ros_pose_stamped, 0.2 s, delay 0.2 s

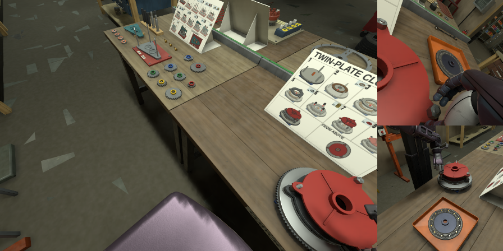R 397 -249 976, -1 0 -100, 72 -69 -1, 29, tips 12 18 104, 20 60 106, 5 60 105, -8 33 54, -18 33 49. Base. Head 50 55. Camera 97 53 1430, 37 44 -82, 77 -64 0
pose: {position: {x: 0.3972, y: -0.2495, z: 0.9758}, orientation: {x: -0.920, y: -0.391, z: 0.005, w: 0.004}}
gripper: {position: 0.0292}
thumb: {thumb_x: 0.0123, thumb_y: 0.0183, thumb_z: 0.1044}
index: {index_x: 0.0198, index_y: 0.0600, index_z: 0.1057}
middle: {middle_x: 0.0053, middle_y: 0.0602, middle_z: 0.1051}
ring: {ring_x: -0.0083, ring_y: 0.0329, ring_z: 0.0543}
little: {little_x: -0.0179, little_y: 0.0333, little_z: 0.0494}
base: {forward: 0.0000, left: 0.0000, turn_left: 0.000}
head: {pan: 0.872, tilt: 0.958}

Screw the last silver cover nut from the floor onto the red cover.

pose: {position: {x: 0.3969, y: -0.2501, z: 0.9866}, orientation: {x: -0.920, y: -0.391, z: 0.005, w: 0.004}}
gripper: {position: 0.0295}
thumb: {thumb_x: 0.0125, thumb_y: 0.0184, thumb_z: 0.1044}
index: {index_x: 0.0198, index_y: 0.0601, index_z: 0.1057}
middle: {middle_x: 0.0055, middle_y: 0.0608, middle_z: 0.1058}
ring: {ring_x: -0.0083, ring_y: 0.0339, ring_z: 0.0556}
little: {little_x: -0.0174, little_y: 0.0334, little_z: 0.0490}
base: {forward: 0.0000, left: -0.0001, turn_left: 0.000}
